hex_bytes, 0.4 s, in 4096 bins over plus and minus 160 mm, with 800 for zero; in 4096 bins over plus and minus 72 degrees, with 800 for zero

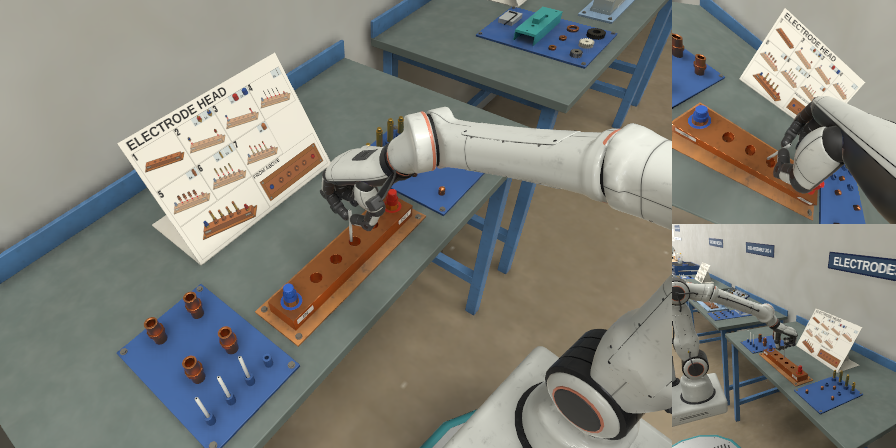R -21 711 663, -5 100 3, -75 -6 65, 0, tips 24 54 154, 26 78 156, 9 62 95, -14 59 84, -30 57 76. Base. Camera 826, -5 73 68, 100 7 0

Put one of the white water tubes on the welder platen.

4A48618887FC80180AFFF800800800800800800800800800800800800800800800800800800
